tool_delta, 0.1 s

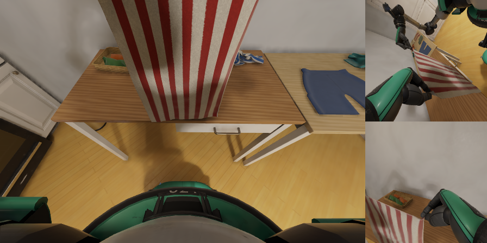R 146 1 299, -57 79 21, 1 -25 97, 0, tips 7 46 122, 18 41 122, 6 45 63, -10 43 56, -22 42 51. L -138 13 299, 0 92 38, -100 -2 3, 0, tips 14 -38 126, 17 -51 126, 7 -45 63, -10 -43 56, -22 -41 51. Base. Head 0 52. Camera 1306, 0 85 53, 100 0 0

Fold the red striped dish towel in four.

R498488503501500500500t509514495i503489494m500500500r500500500l500500500 L513500501500502500501t503476491i504520492m500500500r500500500l500500500 B500500500 E500500
